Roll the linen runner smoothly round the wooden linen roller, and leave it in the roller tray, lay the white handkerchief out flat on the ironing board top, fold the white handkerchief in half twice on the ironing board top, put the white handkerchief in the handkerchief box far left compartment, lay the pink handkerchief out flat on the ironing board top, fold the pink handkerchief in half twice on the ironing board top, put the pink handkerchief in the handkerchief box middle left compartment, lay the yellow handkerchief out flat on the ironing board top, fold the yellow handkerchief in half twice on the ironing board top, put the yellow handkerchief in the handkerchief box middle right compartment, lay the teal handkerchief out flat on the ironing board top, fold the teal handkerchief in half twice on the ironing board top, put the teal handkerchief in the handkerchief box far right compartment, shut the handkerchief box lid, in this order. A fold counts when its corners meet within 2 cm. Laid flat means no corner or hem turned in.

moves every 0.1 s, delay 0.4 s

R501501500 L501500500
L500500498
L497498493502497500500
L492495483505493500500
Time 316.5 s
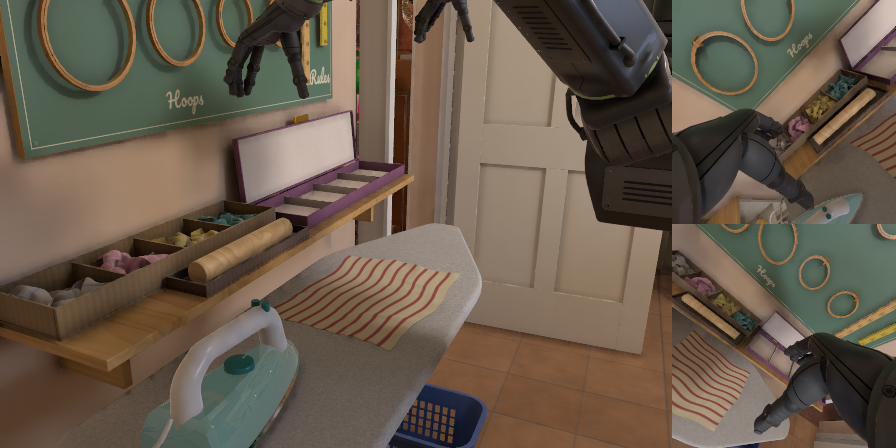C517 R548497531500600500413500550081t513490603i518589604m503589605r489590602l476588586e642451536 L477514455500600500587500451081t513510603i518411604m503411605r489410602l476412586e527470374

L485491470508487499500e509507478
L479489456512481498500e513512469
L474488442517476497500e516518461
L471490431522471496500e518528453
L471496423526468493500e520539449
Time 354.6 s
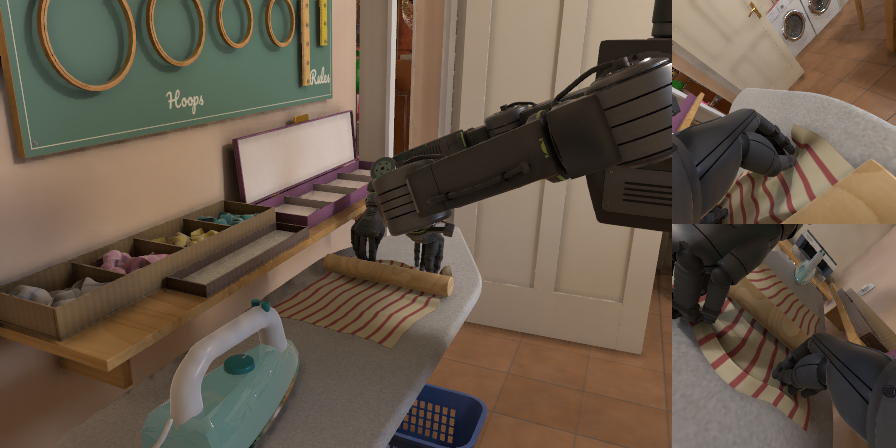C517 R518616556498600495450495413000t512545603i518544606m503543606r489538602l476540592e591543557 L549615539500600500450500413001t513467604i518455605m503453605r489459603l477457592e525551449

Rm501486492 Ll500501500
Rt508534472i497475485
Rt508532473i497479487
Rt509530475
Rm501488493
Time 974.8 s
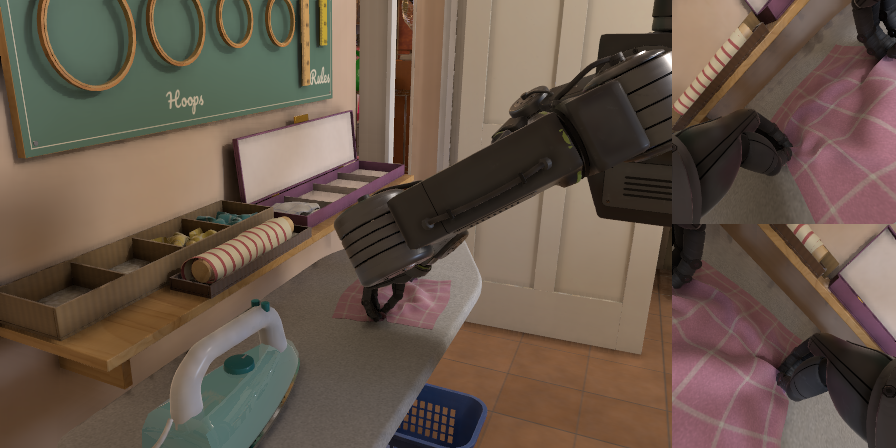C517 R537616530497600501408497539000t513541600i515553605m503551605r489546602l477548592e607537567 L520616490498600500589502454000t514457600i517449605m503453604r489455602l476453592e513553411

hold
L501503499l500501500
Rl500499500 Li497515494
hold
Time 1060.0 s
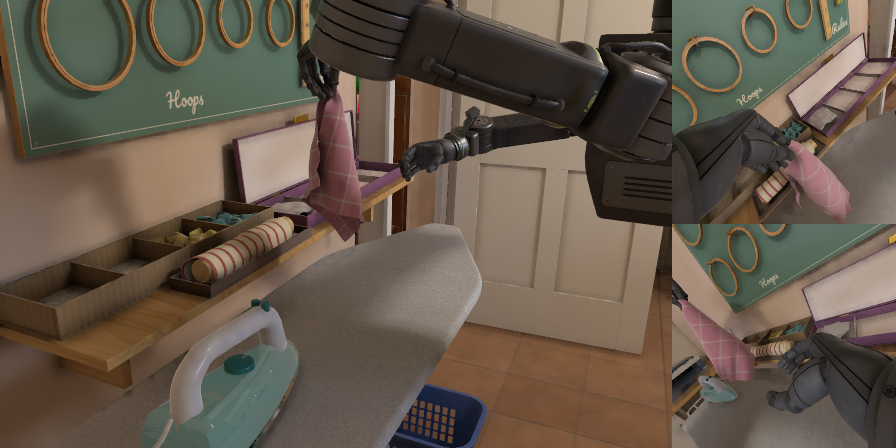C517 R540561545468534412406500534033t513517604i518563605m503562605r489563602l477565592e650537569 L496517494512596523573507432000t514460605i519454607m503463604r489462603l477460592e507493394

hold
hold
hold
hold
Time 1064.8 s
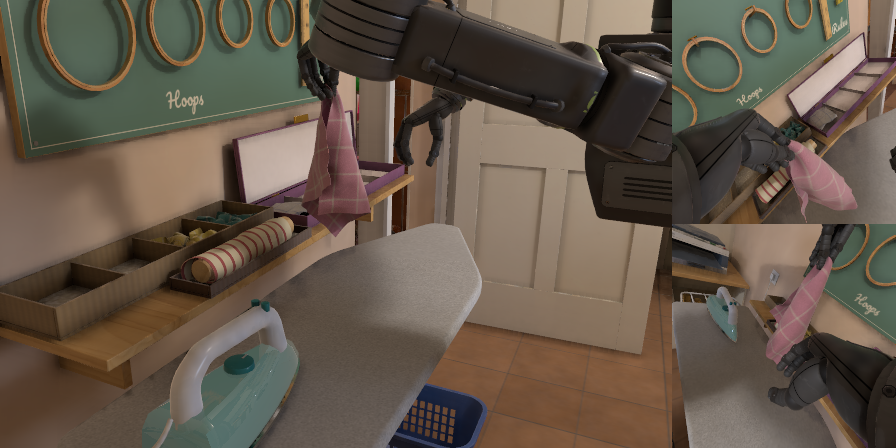C517 R535549507495597476402491484024t512522604i518558605m503558605r489558602l477560592e614527572 L496517494512596523573507432000t514460605i519454607m503465603r489462603l477460592e507493394

R485494468521491504500e456456471
R485495470521491504500e461455469
R486495471521491504500e464454465
R486495472521491504500e468454462
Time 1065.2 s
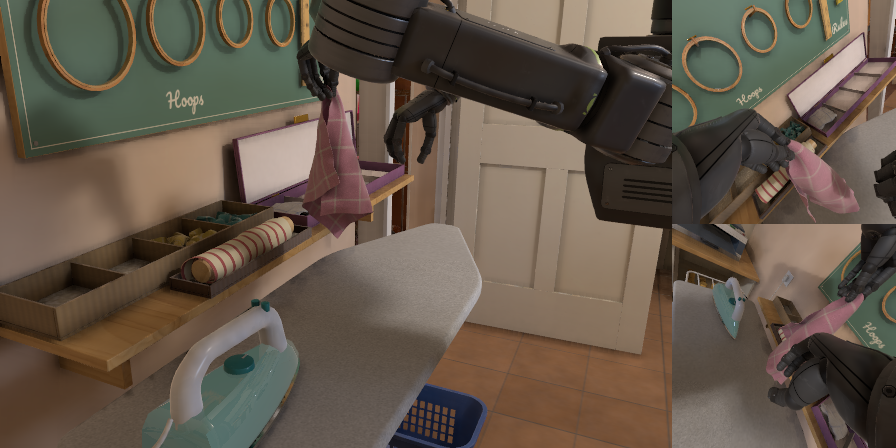C517 R530546498493600497404493473024t512522604i518558605m503558605r489558602l477560592e597518567 L496517494512596523573507432000t514460605i519454607m503465603r489462603l477460592e507494394

R484496473519493504500e471457460
R481498474516495505500e475460459
R475498476514497506500e478460456
R469498478513498507500e480462454
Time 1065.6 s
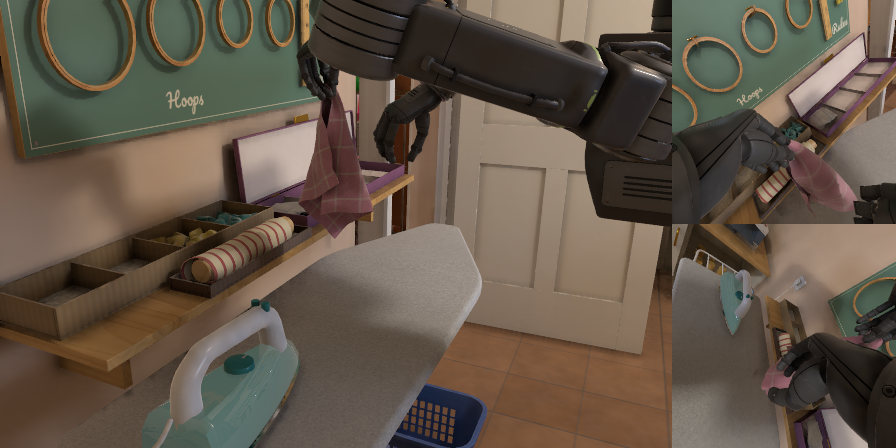C517 R525544489489598519407497463024t512522604i518558605m503558605r489558602l477560592e584504557 L496517494512596523573507432000t514460605i519454607m503465603r489462603l477460592e507493394

R465497481513498507500e481471454
R462496483513498507500e482482458
R462496487513497507500e483492464
R464497492513497507500e485497469
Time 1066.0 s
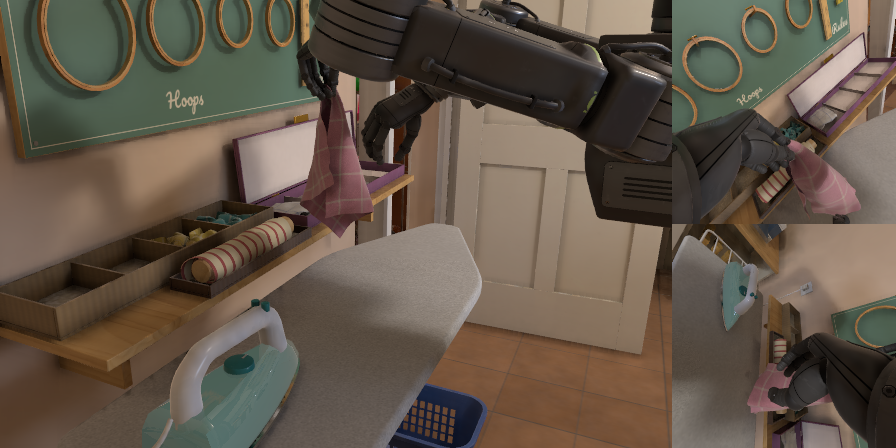C517 R518543481483592536410500457024t512522604i518558605m503558605r489558602l477560592e576491545 L496517494512596523573507432000t514460605i519454607m503465603r489462603l477460592e507493394

R469498495513497508500e487501474
R474501498512498507500e488507480
R481502500509498506500e490509488
R486505503
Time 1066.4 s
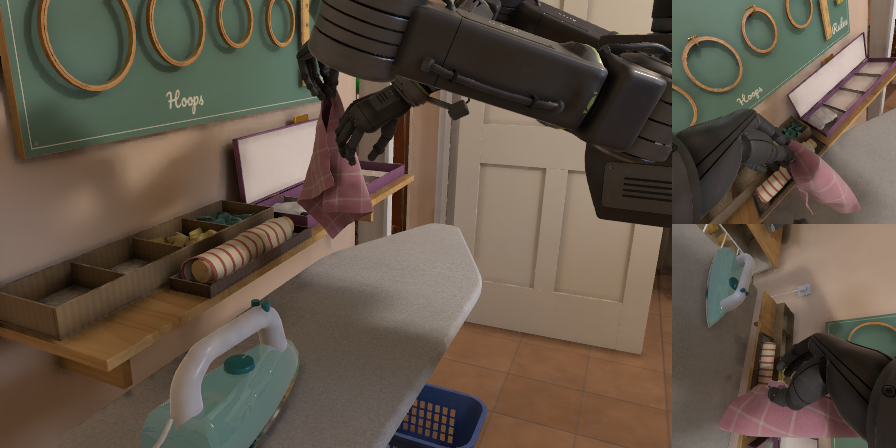C517 R507541476477585548411501455024t512522604i518558605m503558605r489558602l477560592e570484532 L496517494512596523573507432000t514460605i519454607m503465603r489462603l477460592e507493394

R491508505
R494511507
R497514510e500503503
R499515511e501502504
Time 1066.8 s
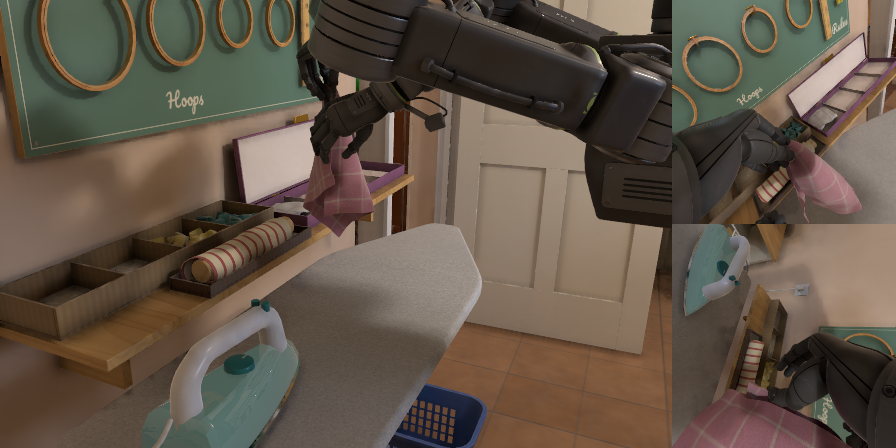C517 R497541476470575558412501453024t512522604i518558605m503558605r489558602l477560592e566485524 L496517494512596523573507432000t514460605i519454607m503465603r489462603l477460592e507493394

R500512509e501500503
hold
R501504503
hold
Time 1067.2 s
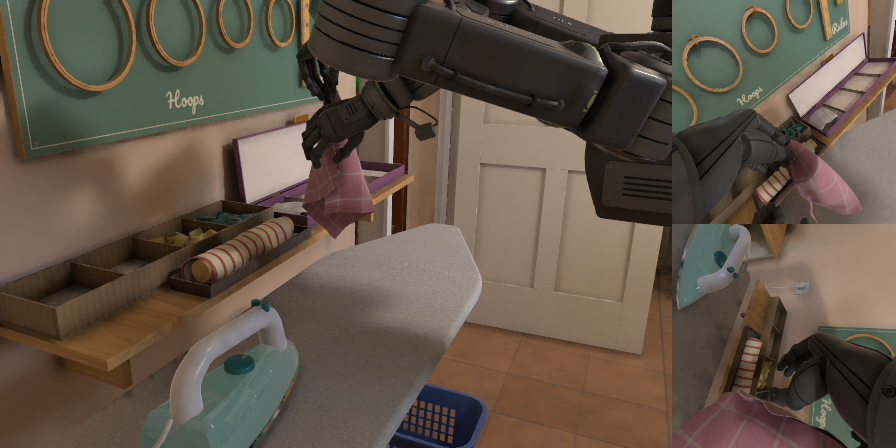C517 R494543477468574559412500452024t512522604i518558605m503558605r489558602l477560592e565487525 L496517494512596523573507432000t514460605i519454607m503465603r489462603l477460592e507493394

hold
hold
hold
hold
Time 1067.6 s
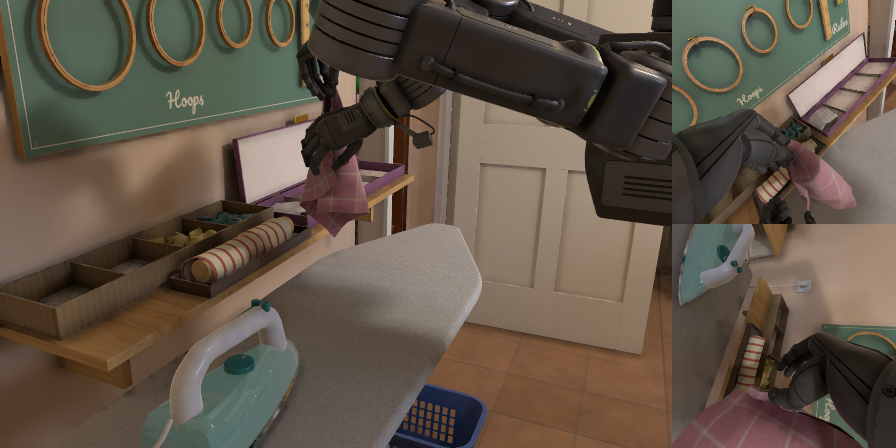C517 R494546480468574559412500452024t512522604i518558605m503558605r489558602l477560592e566487526 L496517494512596523573507432000t514460605i519454607m503465603r489462603l477460592e507493394

R502500500
R502500501
hold
hold
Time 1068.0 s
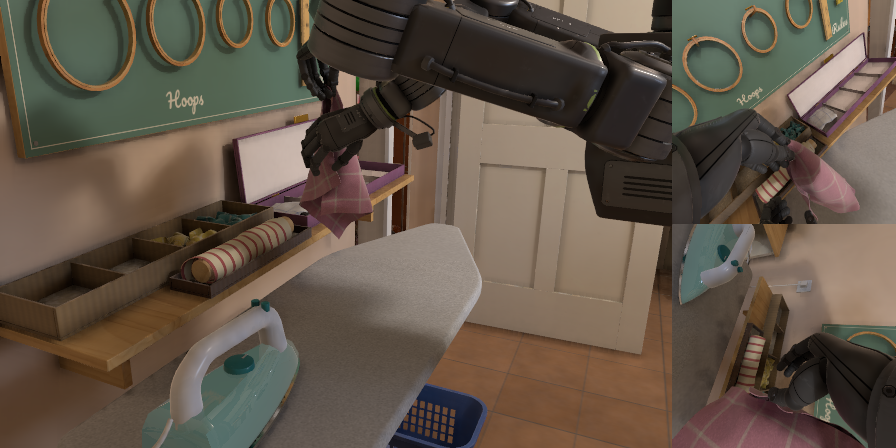C517 R494546480468574559412500452024t512522604i518558605m503558605r489558602l477560592e566487526 L496517494512596523573507432000t514460605i519454607m503465603r489462603l477460592e507493394

hold
hold
hold
hold
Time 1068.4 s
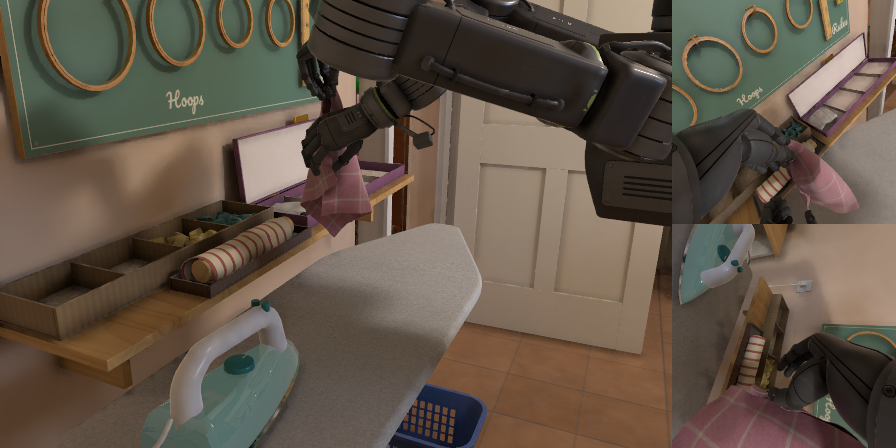C517 R494546480468575559412500452024t512522604i518558605m503558605r489558602l477560592e566487526 L496517494512596523573507432000t514460605i519454607m503465603r489462603l477460592e507493394

hold
hold
hold
hold
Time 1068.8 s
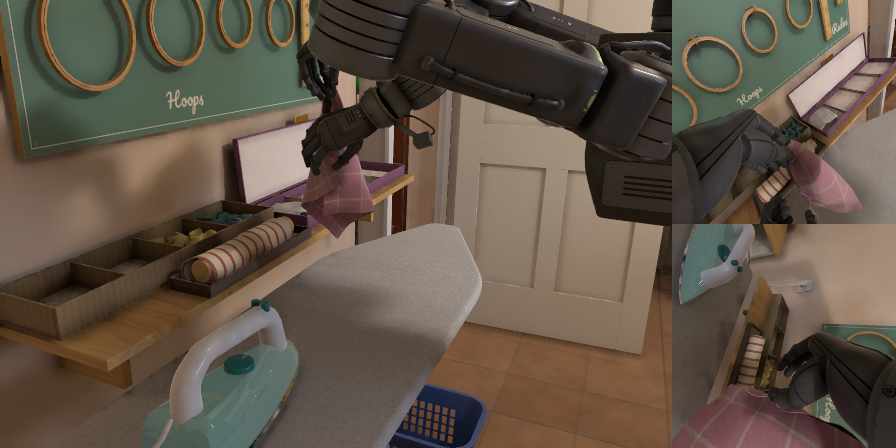C517 R494546480468575559412500452024t512522604i518558605m503558605r489558602l477560592e566487526 L496517494512596523573507432000t514460605i519454607m503465603r489462603l477460592e507493394

hold
hold
hold
hold
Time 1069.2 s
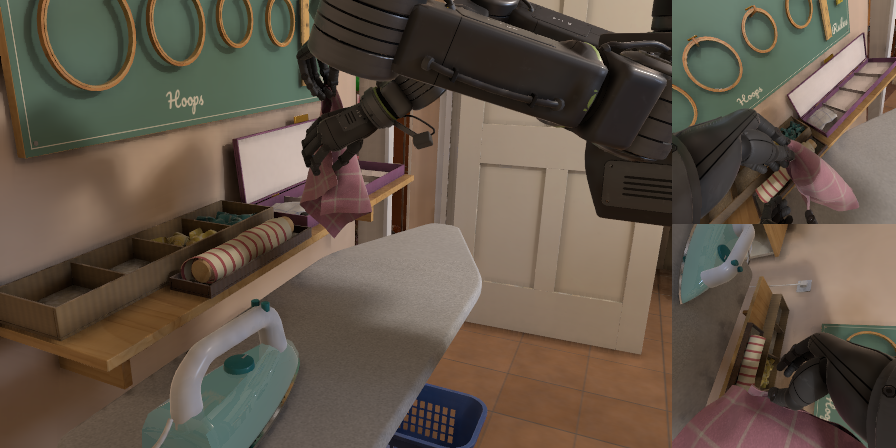C517 R494546480468575559412500452024t512522604i518558605m503558605r489558602l477560592e566487526 L496517494512596523573507432000t514460605i519454607m503465603r489462603l477460592e507493394

hold
hold
hold
hold
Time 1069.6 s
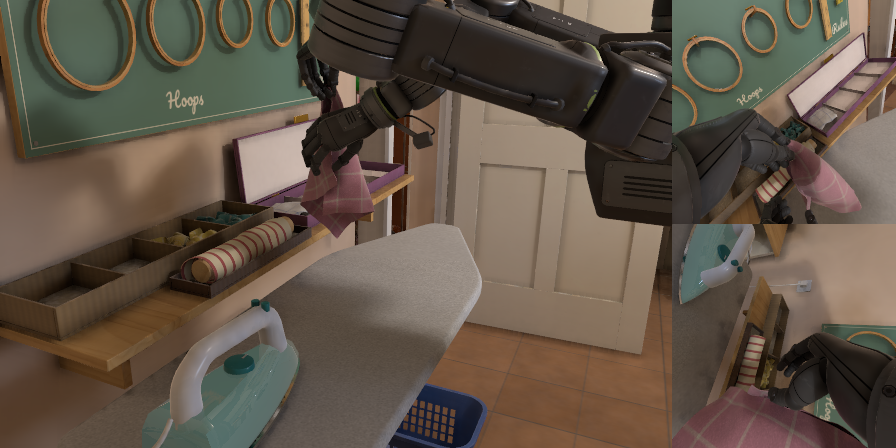C517 R494546480468575559412500452024t512522604i518558605m503558605r489558602l477560592e566487526 L496517494512596523573507432000t514460605i519454607m503465603r489462603l477460592e507493394

hold
hold
hold
hold
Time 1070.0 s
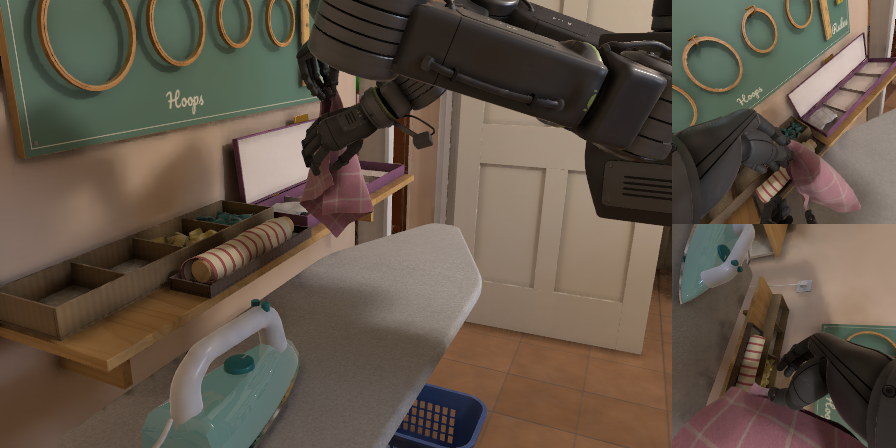C517 R494546480468575559412500452024t512522604i518558605m503558605r489558602l477560592e566487526 L496517494512596523573507432000t514460605i519454607m503465603r489462603l477460592e507493394

hold
hold
hold
hold
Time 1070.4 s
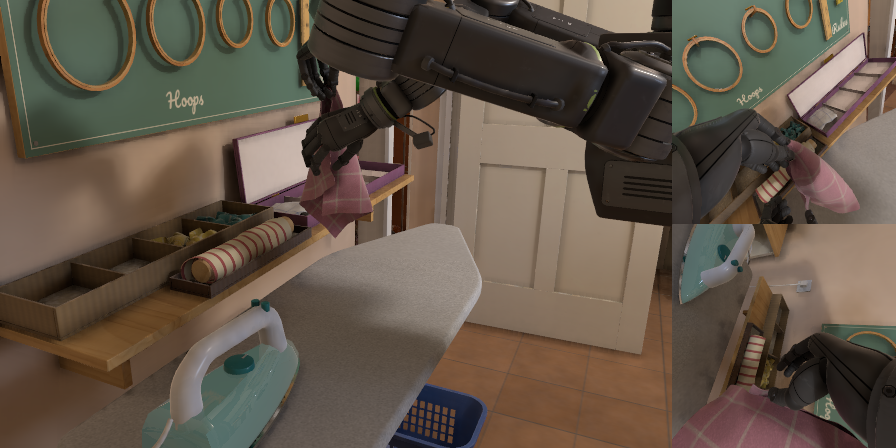C517 R494546480468575559412500452024t512522604i518558605m503558605r489558602l477560592e566487526 L496517494512596523573507432000t514460605i519454607m503465603r489462603l477460592e507493394

hold
R505501501
R508502502
R510503503
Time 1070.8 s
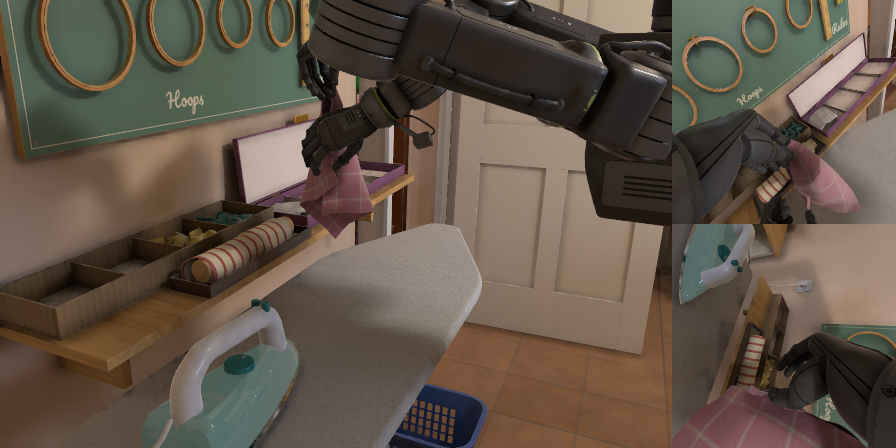C517 R494546480468575559412500452024t512522604i518558605m503558605r489558602l477560592e566487526 L496517494512596523573507432000t514460605i519454607m503465603r489462603l477460592e507493394

R509505504
R507506505
R504507505
R501508506
R499508506
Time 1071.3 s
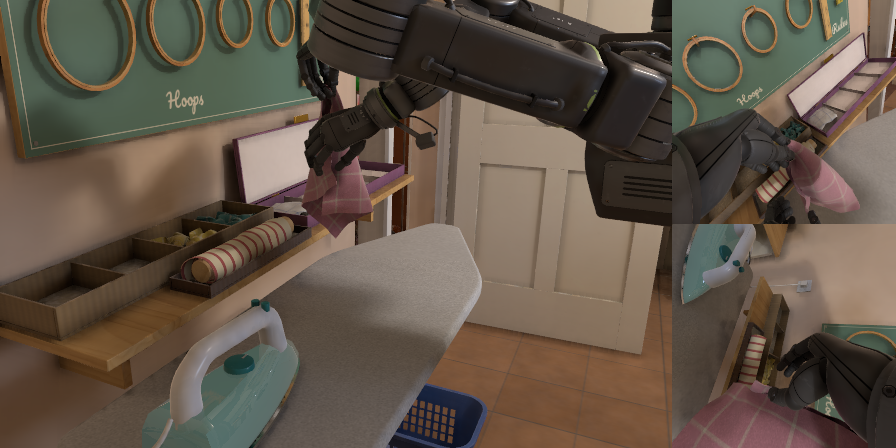C517 R496547481468575559412500452024t512522604i518558605m503558605r489558602l477560592e566487527 L496517494512596523573507432000t514460605i519454607m503465603r489462603l477460592e507493394

R497508506
R496508505
R496508505
R497508505
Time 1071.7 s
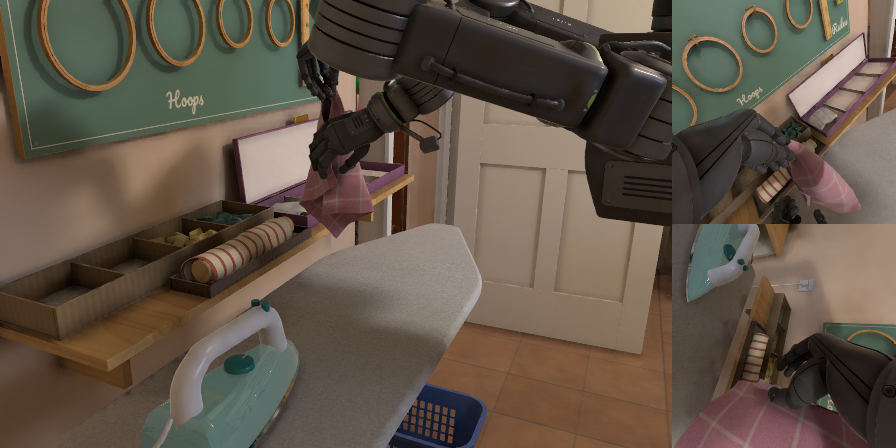C517 R497548482468574559412500452024t512522604i518558605m503558605r489558602l477560592e567487528 L496517494512596523573507432000t514460605i519454607m503465603r489462603l477460592e507493394

hold
R500504502
hold
hold
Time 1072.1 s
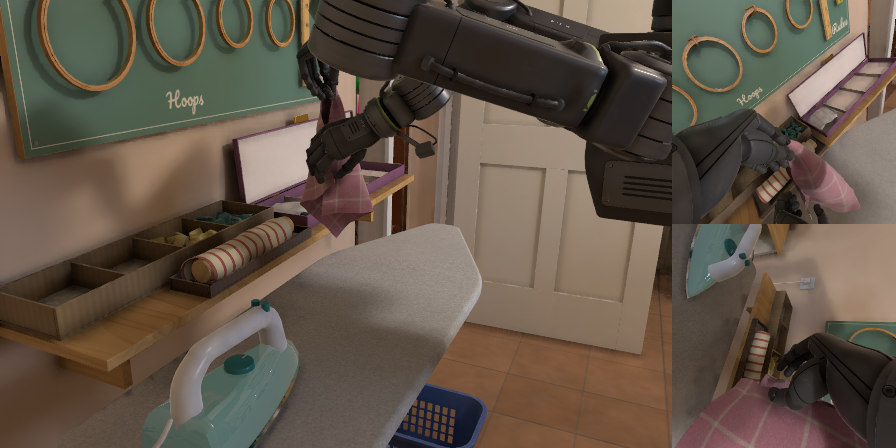C517 R495551484468575559412500452024t512522604i518558605m503558605r489558602l477560592e566489529 L496517494512596523573507432000t514460605i519454607m503465603r489462603l477460592e507493394

hold
Rt500502500i500498500m500498500r500497500l500497500
Rt500501500i500499500m500499500r500496500l500495500
R502501500t501507498i500497499m500498499l500496500
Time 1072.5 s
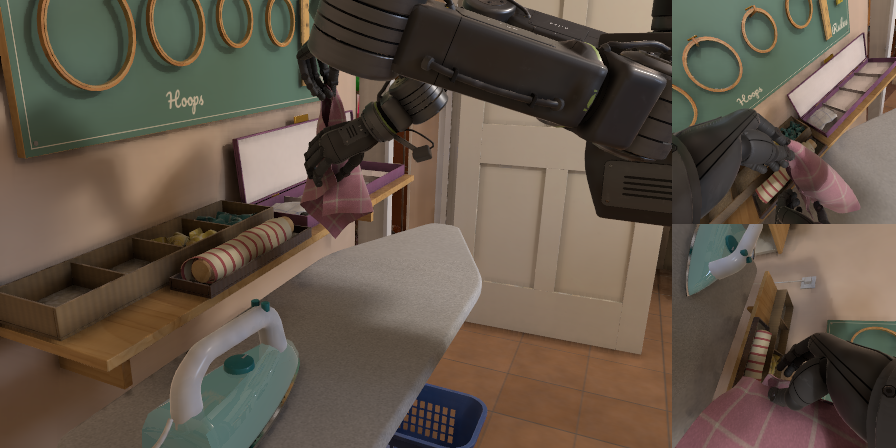C517 R495552485468575559412500452024t512522604i518558605m503558605r489558602l477560592e566490530 L496517494512596523573507432000t514460605i519454607m503465603r489462603l477460592e507493394

Rt500502500i500497500m500497500
Rt500505499i500498500m500499500
Rt501510497i500495499m500498499
Rt500498500i500501500m500501500
Rt500503500i500498500m500498500
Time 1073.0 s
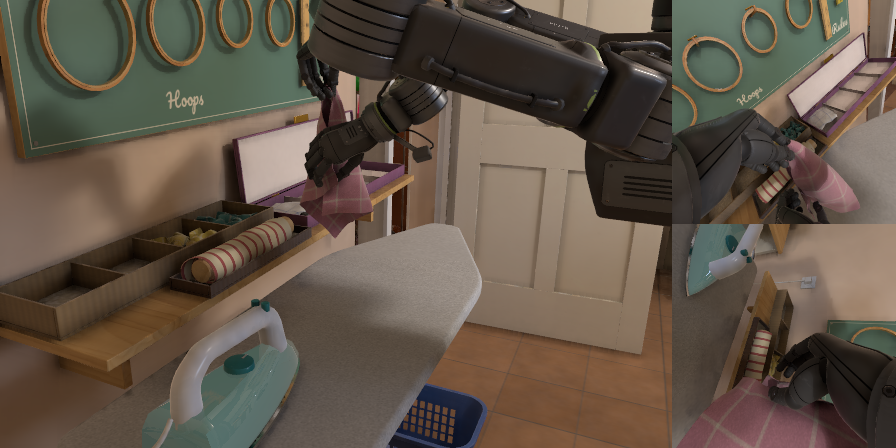C517 R495552485468575559412500452020t513524604i518556605m503556605r489555602l477556592e566490530 L496517494512596523573507432000t514460605i519454607m503465603r489462603l477460592e507493394

Rt499494502i500502501m500500501
Rt500501500i500499500
Rt500497501m500499500r500498500l500497500
Rt500499500i500500501m501500500r500496500l500496500
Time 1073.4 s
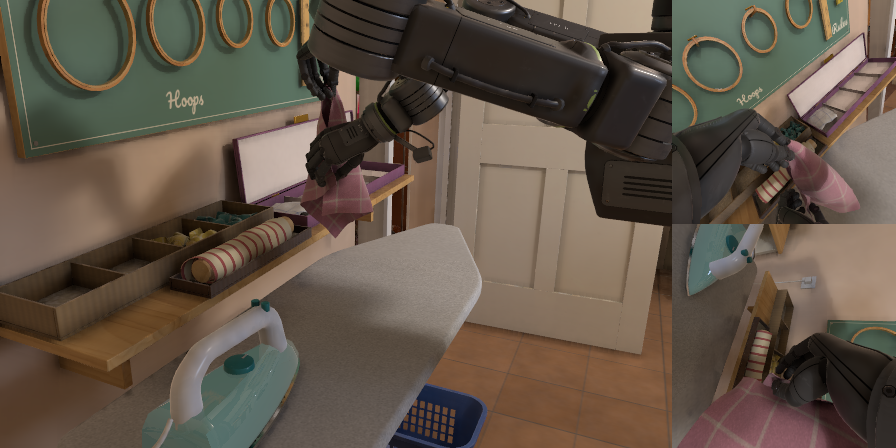C517 R495552485468575559412500452009t513531602i518552604m503554604r489554602l477556592e566490530 L496517494512596523573507432000t514460605i519454607m503465603r489462603l477460592e507493394

Rt501506499i500497500m500498500
Rt501514496i500493498m500497499
Rt500501501i500497500m500496500
Rt500499501i500498500m500499500
